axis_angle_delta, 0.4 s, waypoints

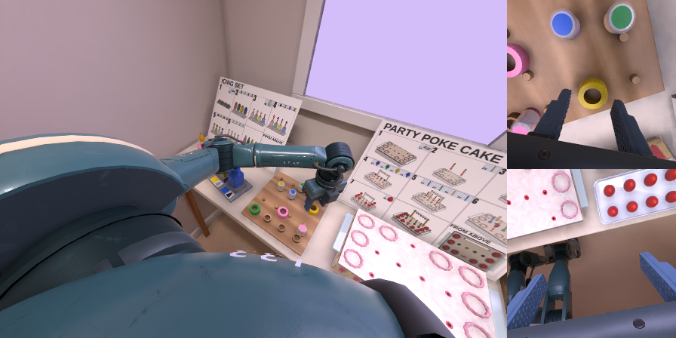R 300 -361 293, 0 0 -100, 0 -100 0, 110. L 458 76 49, 0 0 -100, 83 -56 0, 48. Base. Head 38 46. Camera 93 50 534, 55 43 -72, 62 -79 0

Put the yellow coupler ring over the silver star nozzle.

right position: 0.0 0.0 0.0
left position: 0.3 0.0 -2.4; rotation: -0.86 -0.46 0.21 0.3
base: 0.0 0.0 0.0
head: -0.1 0.0
